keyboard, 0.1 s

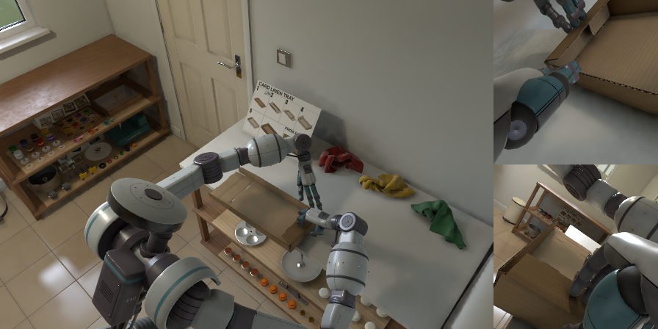R 174 1422 1027, -27 93 26, -69 -38 62, 40, tips 21 28 153, 30 88 154, 6 89 154. L 194 1476 1272, 0 100 0, -31 0 95, 35, tips 73 -128 92, 37 -177 120, 6 -189 125. Base. Camera 2293, -4 71 71, 100 6 0

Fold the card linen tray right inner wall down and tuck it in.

R> a1 w3 x5 thumb 0 4 0 index 0 -2 0 middle -1 -1 -1
